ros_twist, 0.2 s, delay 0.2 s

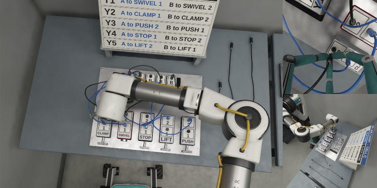R 487 92 99, 15 23 -96, -99 10 -13, 7, tips 0 -10 198, 10 5 198, -8 4 198. Base. Camera 310 -67 1083, 24 1 -97, 2 -100 -1

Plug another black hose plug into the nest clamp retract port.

twist: {linear: {x: 0.002, y: -0.006, z: -0.031}, angular: {x: -0.06, y: 0.06, z: 0.00}}
gripper: {position: 0.000}
thumb: {thumb_x: 0.000, thumb_y: 0.000, thumb_z: 0.000}
index: {index_x: 0.000, index_y: 0.000, index_z: 0.000}
middle: {middle_x: 0.000, middle_y: 0.000, middle_z: 0.000}
cmd_vel: {linear: {x: 0.000, y: 0.000}, angular: {z: 0.00}}
